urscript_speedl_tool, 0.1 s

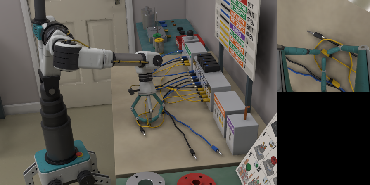R -7 883 1427, 3 96 -29, -12 30 95, 23, tips 0 -18 167, 15 9 167, -15 9 167. Base. Camera 877, -3 45 89, 100 6 0

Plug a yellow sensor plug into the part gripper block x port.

speedl(in_tool([-0.023, -0.003, 0.001, 0.29, -0.01, -0.01]), a=5)
rq_move(219)
set_thumb([0.000, 0.000, 0.000])
set_index([0.000, 0.000, 0.000])
set_middle([0.000, 0.000, 0.000])
set_base([0.000, 0.000, 0.00])
